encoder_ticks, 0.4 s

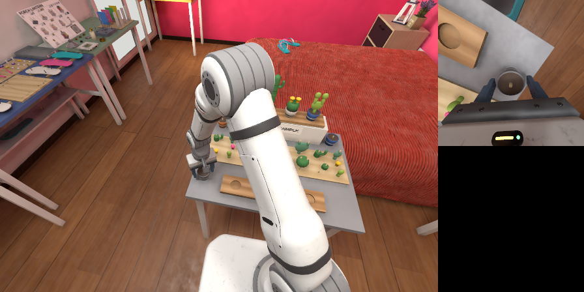R joints -39 39 115 -1 26 9, 429 302 39, 0 0 -100, -51 86 -1, 68. Torso joints 505. Base. Camera -1 162 752, 63 10 -77, 16 -99 0
1600,2497,3357,2041,2339,2155,68,505,0,0,2048

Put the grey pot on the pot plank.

1600,2502,3356,2040,2333,2155,60,505,0,0,2048
